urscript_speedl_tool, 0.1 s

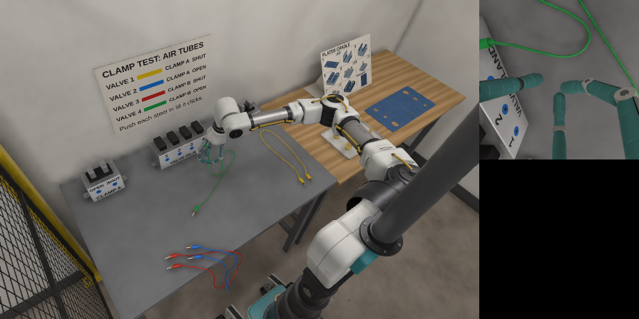R -57 1003 796, -25 97 2, -7 0 -100, 18, tips 0 -29 199, 7 5 199, -7 5 199. Base. Camera 1955, 6 78 63, 100 -8 0

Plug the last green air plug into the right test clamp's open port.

speedl(in_tool([-0.050, 0.194, 0.023, -0.34, -0.02, -1.36]), a=5)
rq_move(230)
set_thumb([0.000, 0.000, 0.000])
set_index([0.000, 0.000, 0.000])
set_middle([0.000, 0.000, 0.000])
set_base([0.000, 0.000, 0.00])
